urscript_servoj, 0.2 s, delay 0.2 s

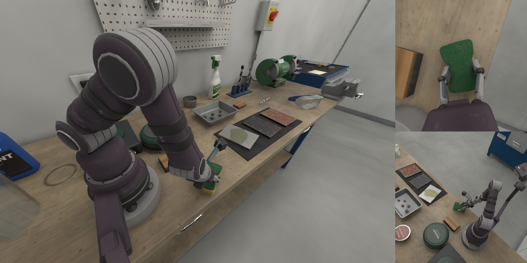R joints 57 46 5 128 -27 1 -81, 219 -93 26, 45 25 -86, 49 -87 0, 44. Camera 50 -270 399, 46 64 -62, 81 -58 0
servoj([0.9931, 0.8072, 0.0827, 2.2383, -0.4736, 0.0259, -1.4181])
rq_move(132)

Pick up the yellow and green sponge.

servoj([0.9672, 0.4554, 0.1194, 2.2826, -0.4712, 0.2451, -1.2055])
rq_move(139)
